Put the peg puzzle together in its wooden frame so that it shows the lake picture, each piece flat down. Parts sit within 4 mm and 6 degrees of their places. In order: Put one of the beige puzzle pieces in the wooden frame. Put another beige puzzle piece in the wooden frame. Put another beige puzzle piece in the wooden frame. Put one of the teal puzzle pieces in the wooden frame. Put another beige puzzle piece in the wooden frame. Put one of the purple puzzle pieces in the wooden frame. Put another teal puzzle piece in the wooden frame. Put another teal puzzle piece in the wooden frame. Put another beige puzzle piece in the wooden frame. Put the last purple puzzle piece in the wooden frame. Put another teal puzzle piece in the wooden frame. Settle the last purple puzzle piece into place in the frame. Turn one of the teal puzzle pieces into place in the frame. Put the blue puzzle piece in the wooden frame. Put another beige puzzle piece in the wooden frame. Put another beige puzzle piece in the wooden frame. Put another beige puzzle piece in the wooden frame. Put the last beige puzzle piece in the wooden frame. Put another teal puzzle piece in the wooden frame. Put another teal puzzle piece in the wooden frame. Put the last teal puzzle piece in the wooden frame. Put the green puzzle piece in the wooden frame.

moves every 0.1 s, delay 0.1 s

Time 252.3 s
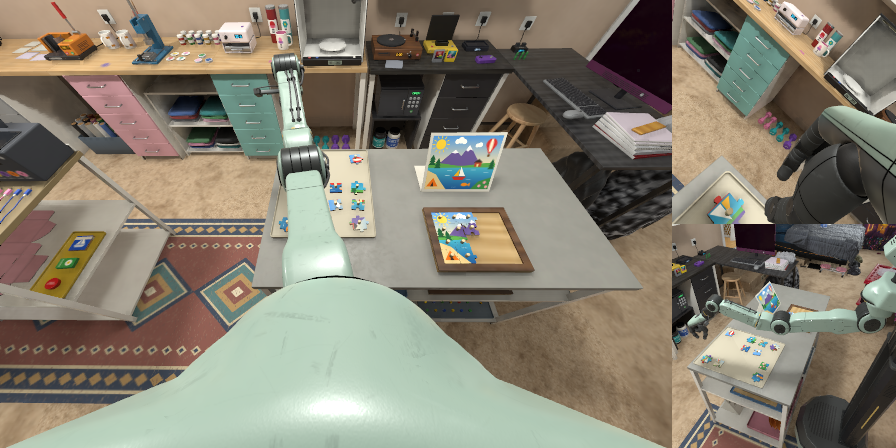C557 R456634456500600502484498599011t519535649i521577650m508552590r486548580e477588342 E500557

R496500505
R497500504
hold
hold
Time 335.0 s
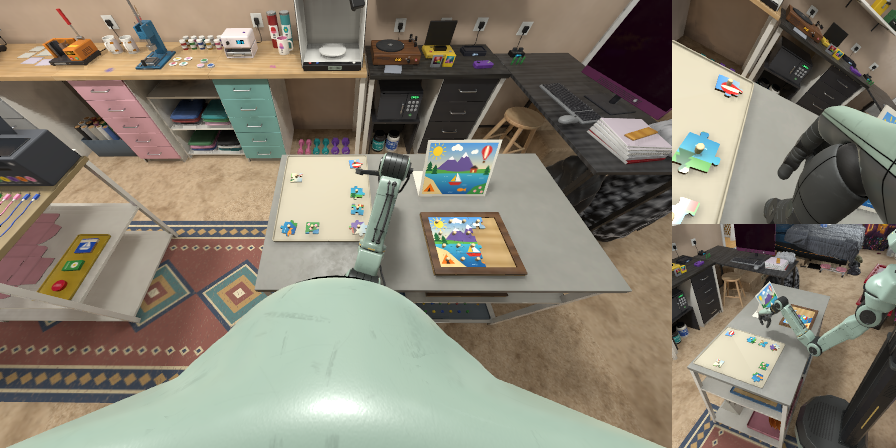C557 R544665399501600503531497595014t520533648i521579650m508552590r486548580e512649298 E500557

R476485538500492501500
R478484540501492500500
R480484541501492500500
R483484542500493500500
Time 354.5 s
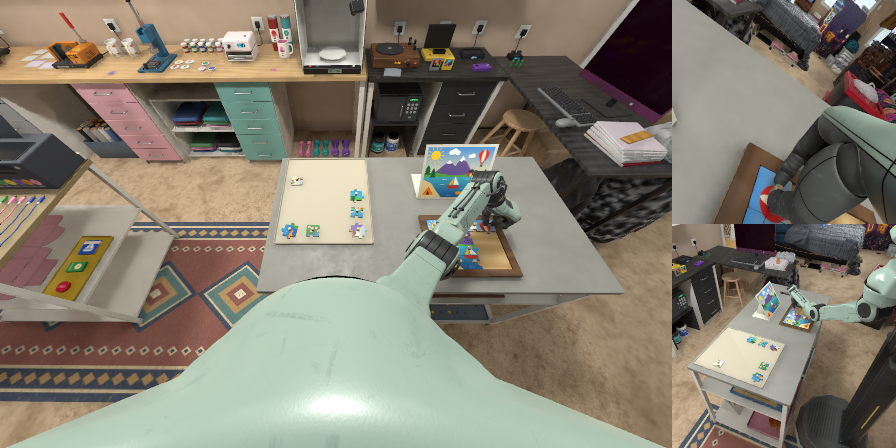C557 R649687365508600498598492484001t520542648i522569650m508554576r486551567e552624306 E500557

Rt500499500i500501500
Ri500501500
Rt500495500i499505500m500500501r500500501
Rt500490500i499511499m500500502r500498506
Rt500488501i499509500m500498508
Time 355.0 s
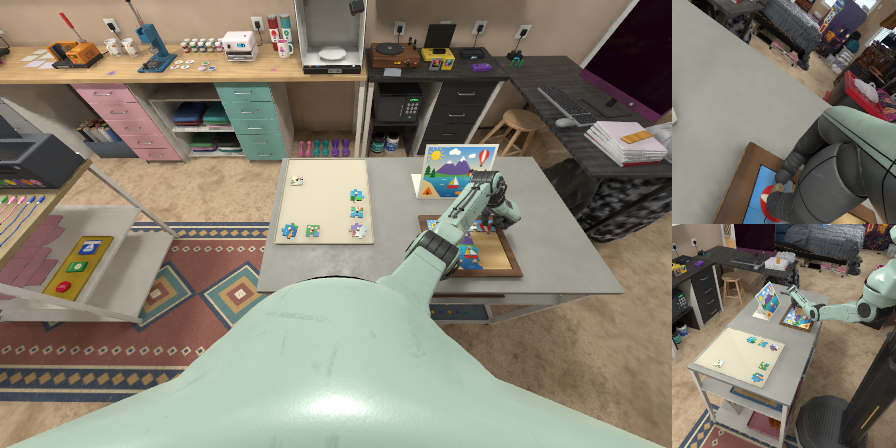C557 R649687365507600498598492484008t520538648i521574650m508554576r486551569e552624306 E500557

Rt499489501i499505500m500499505r500499506
Rt499492501m500499508r500499507
Rm499500506
Rm499500506r500499504
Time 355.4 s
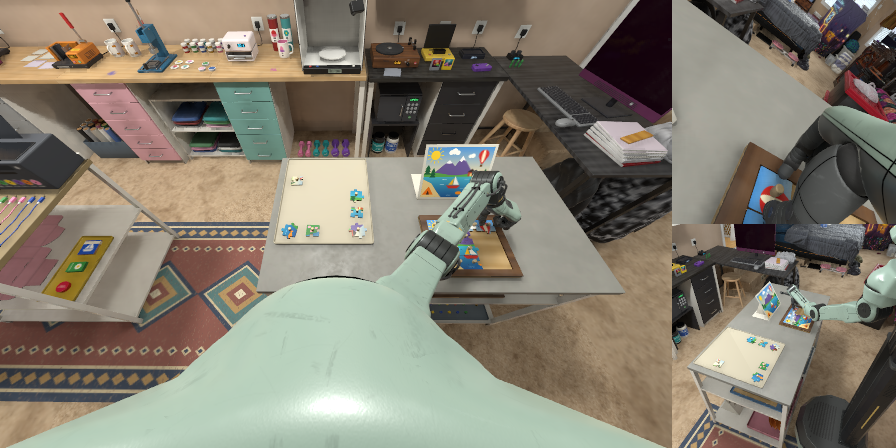C557 R649687365507600498598492484017t520530648i520580650m508552586r487548578e552623306 E500557

Rt499496501
Rt499497501m500500502r500500501
hold
R498500499
hold
R498499499
R498496499t499498500
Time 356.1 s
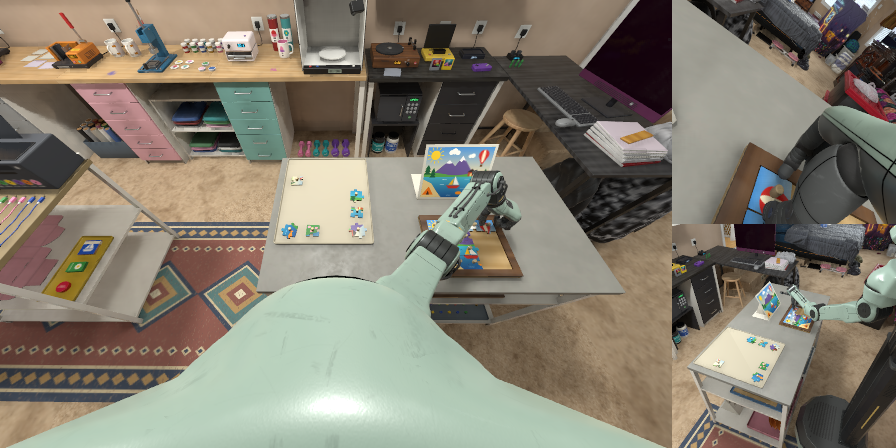C557 R649687365507600498598493484017t520530649i520580650m508552589r486548580e552623306 E500557

R498493499
R498490499t500502500
R498488499t500504500
R498487499t500504500
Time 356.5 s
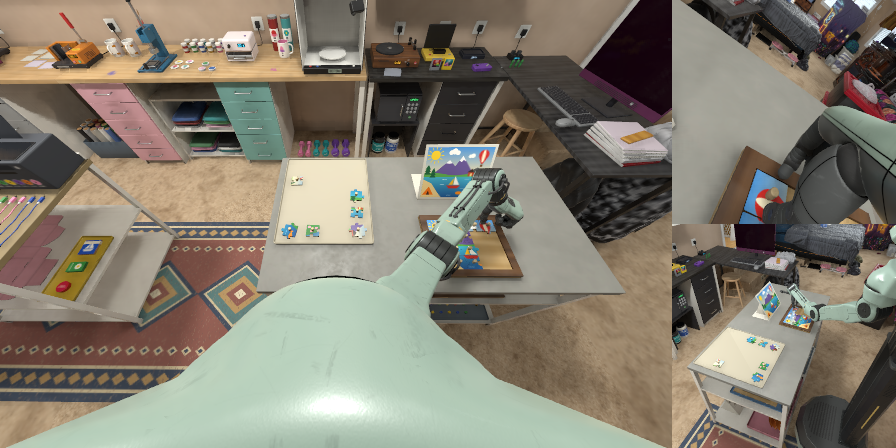C557 R649683365507600498598492484017t519530649i520580650m508552589r486548580e552624305 E500557

R495486500500499500500t500503500
R488487499500497500500
R478490499500495501500
R467494498500495501500
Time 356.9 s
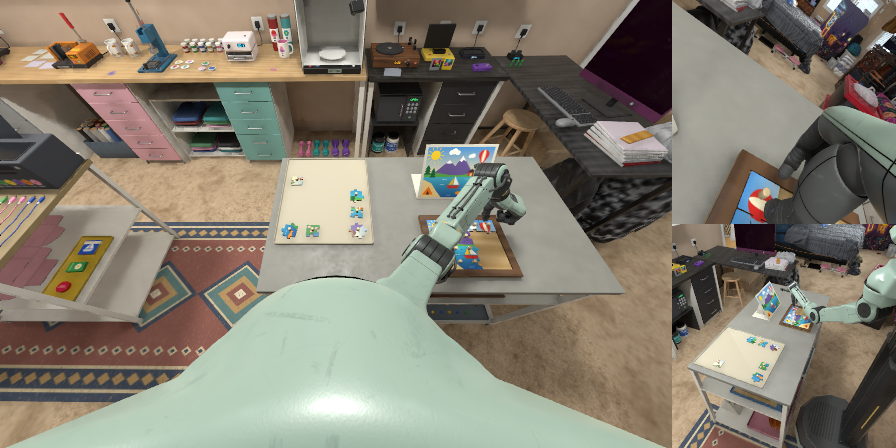C557 R644677365507600499599493488014t519533649i520580650m508552589r486548580e548629303 E500557

R458498498500495501500
R453500499500495501500
R451500499499496501500
R450500499499496501500
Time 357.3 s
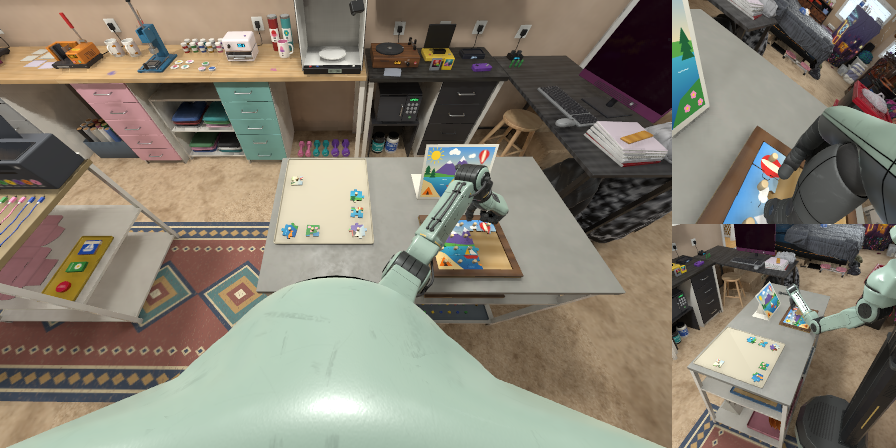C557 R625676364507600500600493495014t519533649i520580650m508552589r486548580e537641298 E500557

R450500500500496501500
R451501500500496501500
R451501500499496501500
R450501500499496502500
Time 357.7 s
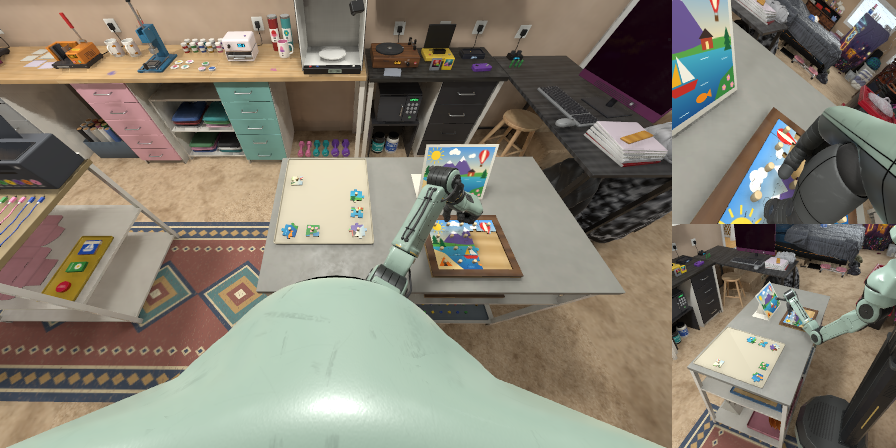C557 R604676364506600501600494501014t519533649i520580650m508552589r486548580e525649293 E500557

R450501500499496502500
R450502499499496501500
R450502499500496501500
R450502499500496501500
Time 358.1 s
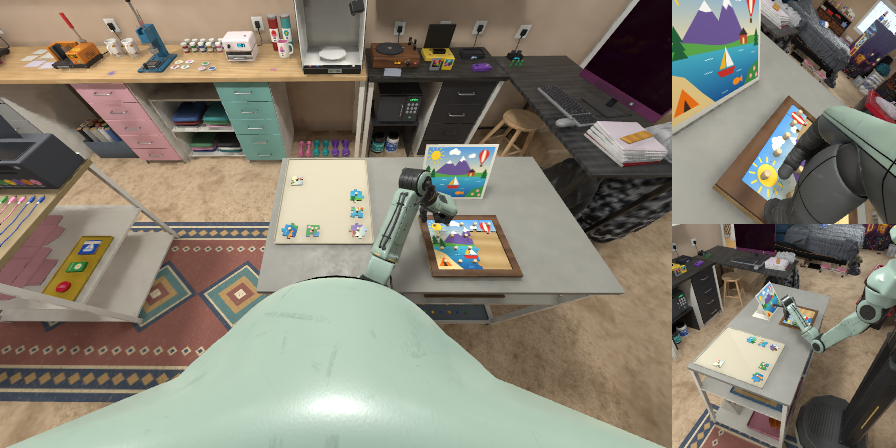C557 R582676363505600501600495508014t519533649i520580650m508552589r486548580e515655287 E500557

R450502500499496501500
R450503500499496502500
R450503500499496502500
R450503500500496501500
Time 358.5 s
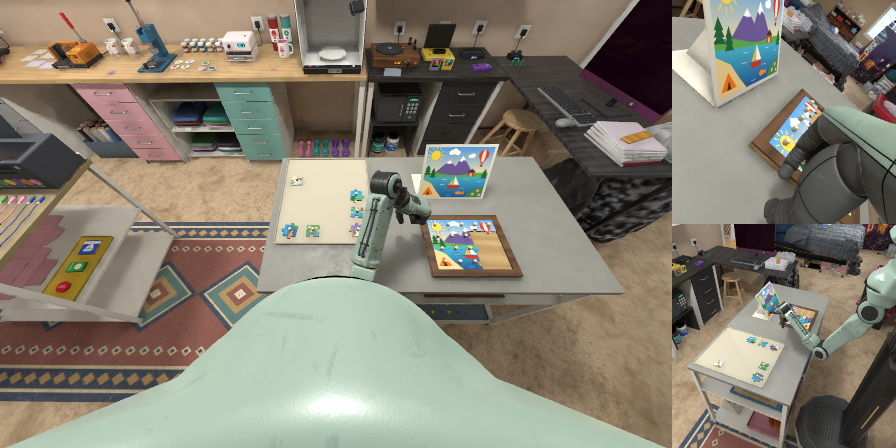C557 R561676363504600501599496514014t519533649i520580650m508552589r486548580e506658283 E500557

R450504500500496501500
R450505500499496501500
R450506500499495501500
R452506500500495502500
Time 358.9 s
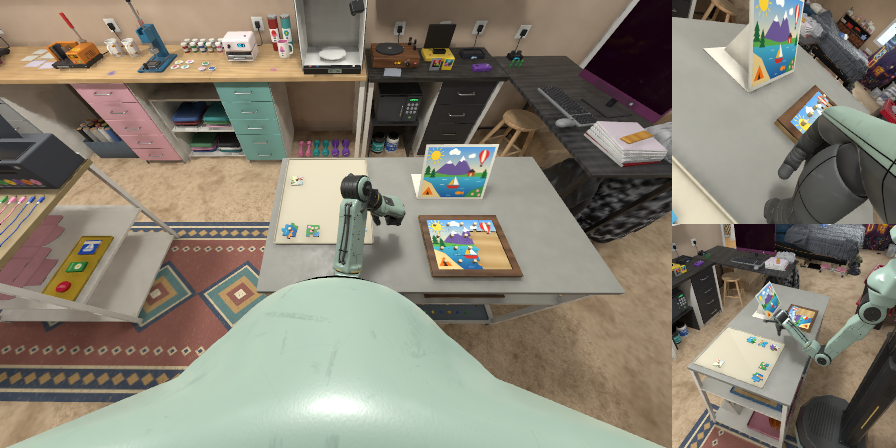C557 R540678362504600501598496520014t519533649i520580650m508552589r486548580e499660278 E500557

R456507499500495502500
R463508499500496501500
R472510500499496501500
R483513500499496501500
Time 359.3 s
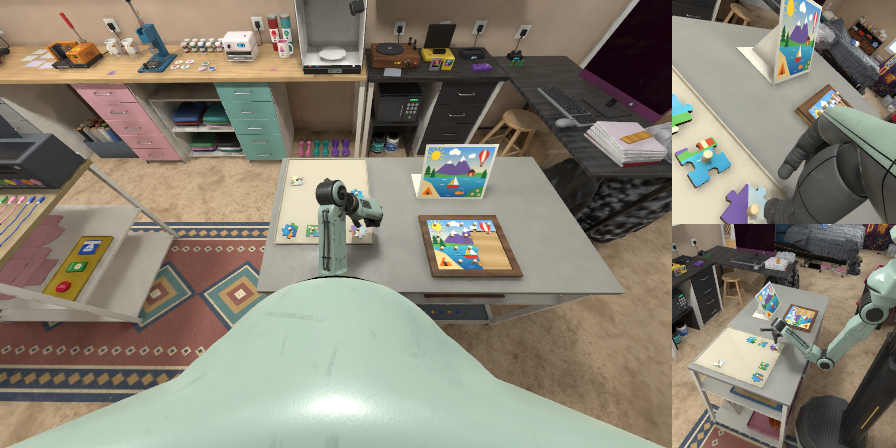C557 R524681362503600501596497526014t519533649i520580650m508552589r486548580e495661275 E500557

R492515501500497501500
R497514501
R499512500
R499510500
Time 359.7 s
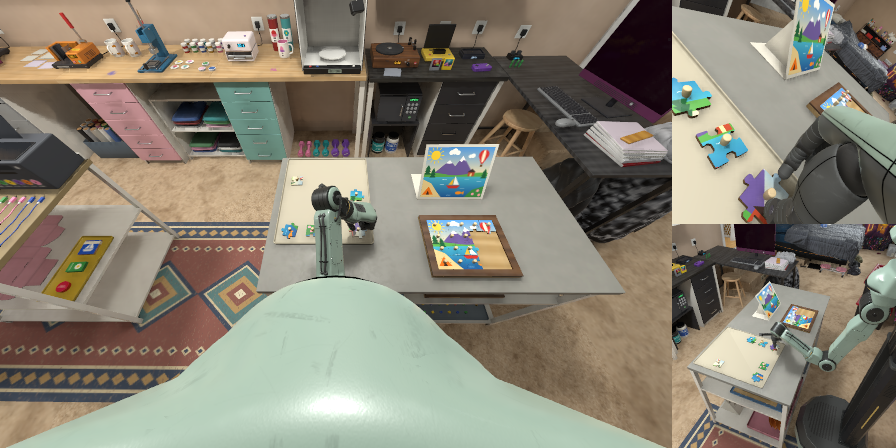C557 R522686362502600501596498529014t519533649i520580650m508552589r486548580e494662272 E500557

R499508500
R499506500
R499505500
R499503501
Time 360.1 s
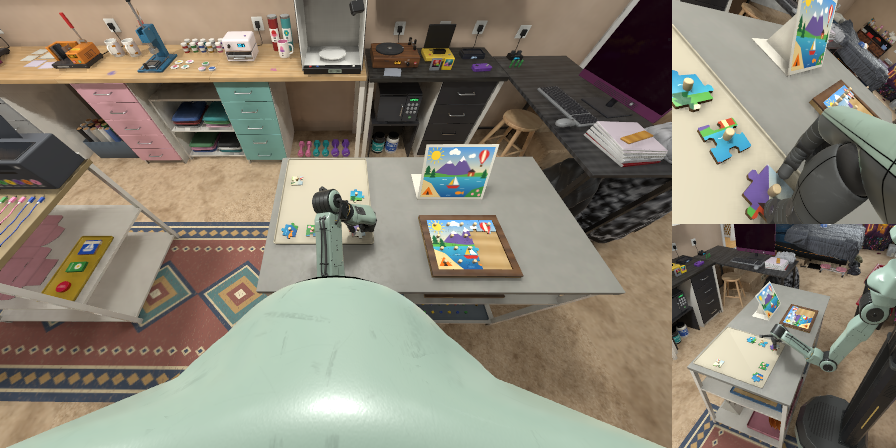C557 R523689362502600501596498529014t519533649i520580650m508552589r486548580e494663271 E500557

hold
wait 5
R499502501
hold
hold
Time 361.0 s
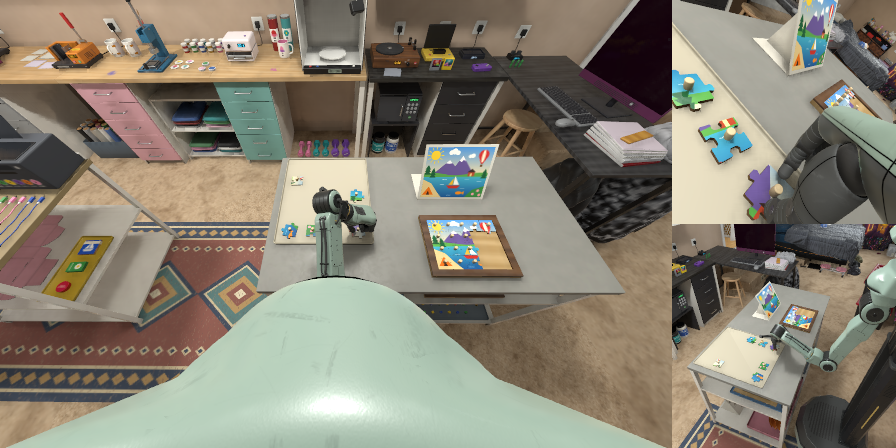C557 R523689362502600501596498529014t519533649i520580650m508552589r486548580e494663271 E500557

Rt500501500i500499500
R498500500499499501500t500505500i500495500
Ri501495500
R499501500500500500500t500505500i501494500
R499501500t500505500i501494500
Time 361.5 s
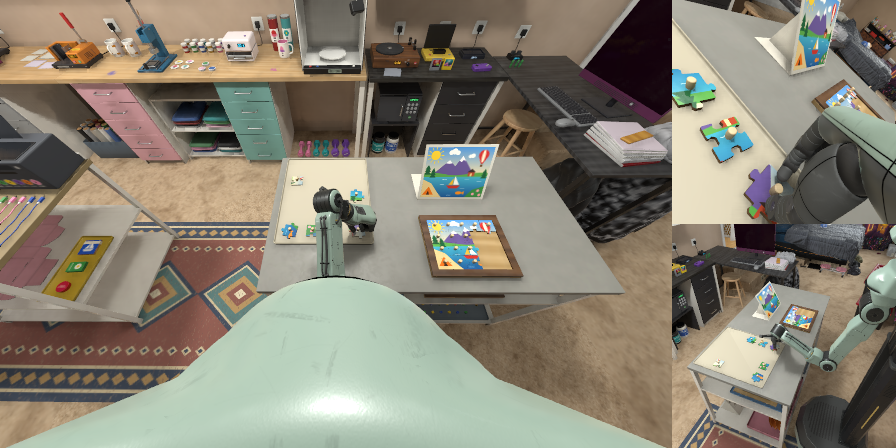C557 R522689362501600501595499530007t519538649i521575650m508552589r486548580e494662271 E500557

Rt500505500i500495500
Rt500505500i500494500
Rt500505500i501495500
R499498500t500502499i500497499
